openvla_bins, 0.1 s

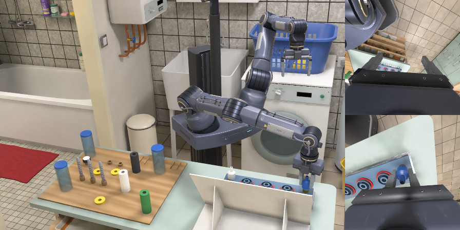R 550 281 1632, 7 88 47, 81 22 -55, 31. L 598 -200 1928, 5 96 28, 99 -1 -14, 110. Base. Camera 1125, -8 -88 -47

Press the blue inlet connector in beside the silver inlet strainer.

128 129 128 128 128 128 52 128 128 128 128 128 128 255 128 128 128
